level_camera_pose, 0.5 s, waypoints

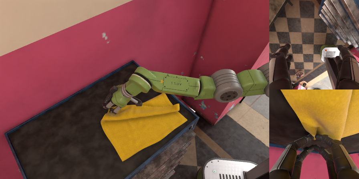R -120 736 478, -57 82 11, -20 0 -98, 1, tips 18 -7 148, 18 10 146, -18 4 147, -18 -5 147. L 65 615 -104, 0 100 0, 11 0 99, 126, tips 18 74 147, 18 -74 147, -18 -74 147, -18 74 147. Camera 1722, -1 79 61, 100 1 0
R470684370443582511480500402001t500500500i500500500m500500500r500500500 L516654224500600500511500599126t500500500i500500500m500500500r500500500

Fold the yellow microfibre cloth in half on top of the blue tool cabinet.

R474669358442579521465500406000t501524486i500469483m500469480r500531480
